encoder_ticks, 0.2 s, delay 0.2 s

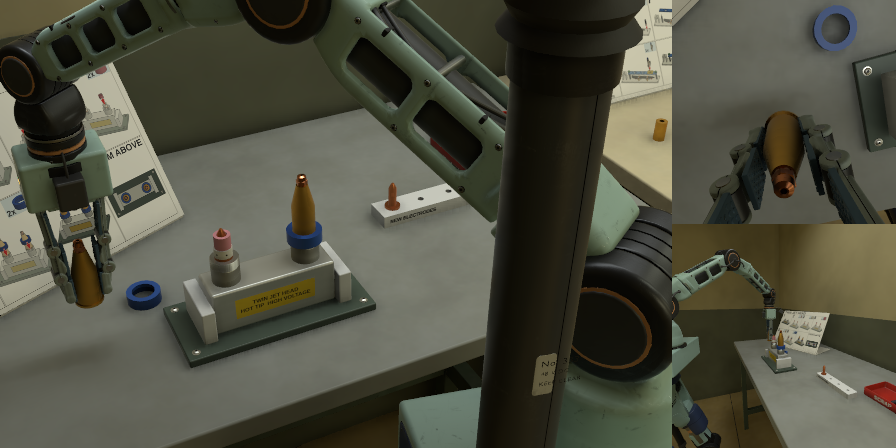R joints -43 51 7 68 -6 61 37, 455 458 112, 0 0 -100, 22 -98 0, 30. Torso joints 405. Base. Camera -476 335 775, 82 -17 -55, -21 -98 -2
1555,2629,2123,2819,1985,2747,2474,30,405,0,0,2048

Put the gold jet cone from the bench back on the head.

1624,2494,2126,2946,1995,2761,2414,21,405,0,0,2048
